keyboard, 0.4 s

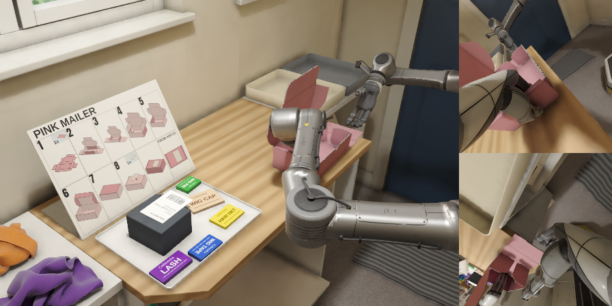R 451 727 1498, -61 0 -79, 0 100 0, 104, tips 9 -10 133, 25 113 135, 7 113 135, -11 113 131. L 215 769 1153, -7 100 3, -63 -2 -78, 3, tips 17 -40 134, 24 -60 135, 5 -59 134, -11 -59 131. Base. Camera 1591, 0 52 85, 100 0 0

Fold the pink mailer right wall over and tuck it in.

R> a21 f16 s5 q1 x1 L> r1 x3
